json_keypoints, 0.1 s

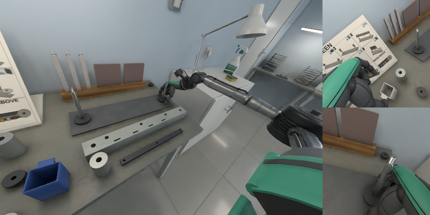R 617 -398 26, 5 37 -93, 99 -14 0, 44, tips 15 6 124, 15 88 125, 6 43 74, -10 40 66, -21 39 60. L 500 221 192, -2 -14 -99, -99 17 -1, 43, tips 15 -7 124, 15 -87 125, 6 -43 74, -10 -41 66, -21 -39 60. Base. Head -35 22. Camera 239 -53 366, 57 -53 -63, -53 -82 21
{"right": {"points": [610.5, -442.2, 137.1, 584.6, -393.0, 26.0, 648.4, -402.3, 25.7], "thumb": [15.3, 6.0, 124.5], "index": [15.3, 87.8, 125.4], "middle": [6.2, 43.1, 73.7], "ring": [-9.9, 40.1, 66.0], "little": [-21.2, 38.8, 59.5]}, "left": {"points": [501.9, 237.5, 311.0, 468.5, 226.0, 192.1, 530.9, 215.3, 192.4], "thumb": [14.9, -6.7, 124.0], "index": [15.0, -86.6, 125.2], "middle": [6.1, -43.4, 74.3], "ring": [-9.7, -40.5, 66.3], "little": [-20.9, -39.4, 59.6]}, "base": [0.0, 0.0, 0.000], "head": [-0.610, 0.384]}

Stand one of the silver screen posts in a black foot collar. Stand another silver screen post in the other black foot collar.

{"right": {"points": [609.4, -446.1, 141.6, 583.9, -397.0, 30.5, 647.0, -406.1, 30.3], "thumb": [15.3, 6.6, 124.5], "index": [15.5, 88.0, 125.4], "middle": [6.2, 43.4, 73.4], "ring": [-9.9, 40.2, 66.1], "little": [-20.9, 38.7, 59.8]}, "left": {"points": [501.9, 237.6, 310.9, 468.7, 226.0, 192.0, 530.6, 215.4, 192.3], "thumb": [15.5, -7.2, 124.1], "index": [15.0, -86.8, 125.2], "middle": [6.1, -42.7, 74.0], "little": [-21.2, -39.5, 59.3]}}
